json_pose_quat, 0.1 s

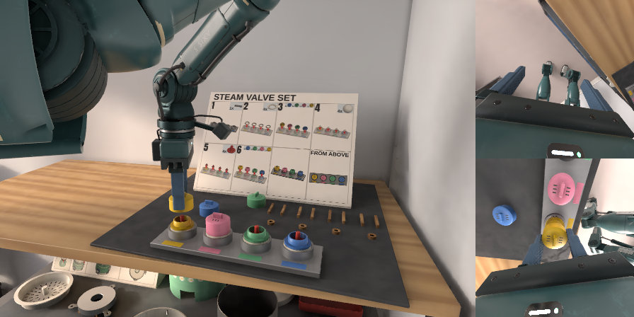R 318 -357 914, 0 1 -100, -97 23 0, 45. L 398 124 1057, 0 0 -100, 0 -100 0, 110. Base. Camera -245 -308 1141, 93 -27 -26, -28 -96 -1
{"right": {"position": [0.318, -0.357, 0.914], "rotation": [0.004, -0.622, 0.783, 0.004], "gripper": 0.045}, "left": {"position": [0.398, 0.124, 1.057], "rotation": [0.000, 1.000, 0.000, 0.000], "gripper": 0.110}, "base": [0.000, 0.000, 0.000]}

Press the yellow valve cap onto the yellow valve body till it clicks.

{"right": {"rotation": [0.002, -0.622, 0.783, 0.005], "gripper": 0.033}}
